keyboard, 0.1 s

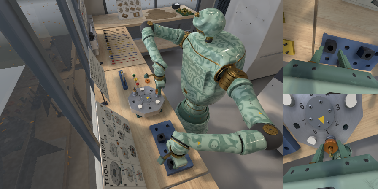R 99 698 691, 1 100 -1, -16 1 99, 41. L 135 720 230, 0 100 0, -28 0 96, 48. Base. Camera 1621, -2 73 69, 100 3 0

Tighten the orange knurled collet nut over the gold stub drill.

R> x10
